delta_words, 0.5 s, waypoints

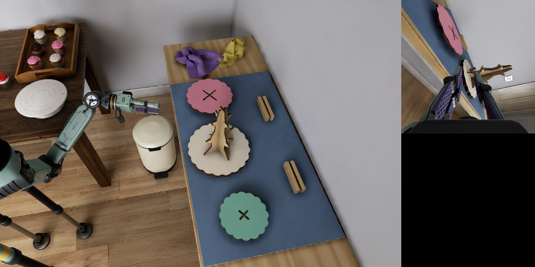R -189 908 757, 99 12 -6, 9 -93 -35, 25. Base. Camera 999, 0 82 57, 100 0 0

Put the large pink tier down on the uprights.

R right 89 down 43 away 80 tipnear 20 ccw 18 tipright 3 close 3 B500500500
